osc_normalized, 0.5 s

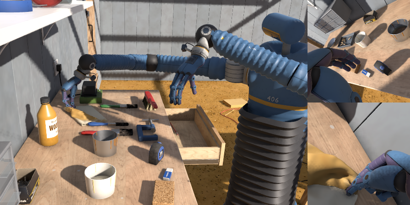R 785 -784 183, -3 2 -100, 92 -38 -4, 0, tips 15 36 144, 15 51 140, 6 36 73, -9 36 58. L 741 -139 386, 0 0 -100, -100 0 0, 116, tips 15 27 139, 23 -111 142, 6 -111 142, -10 -112 137. Camera 1622 431 742, -73 -59 -35, -64 77 3

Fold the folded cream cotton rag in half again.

[-0.015, 0.007, 0.089, 0.000, 0.000, 0.000, 1.00, 0.000, 0.000, 0.000, 0.000, 0.000, 0.000, 0.000, 0.000, 0.000, 0.000, 0.000, 0.000, 0.000, 0.000, 0.000, 0.000, 0.000, 0.000, -1.00, 0.000, 0.000, 0.000, 0.000, 0.000, 0.000, 0.000, 0.000, 0.000, 0.000, 0.000, 0.000]
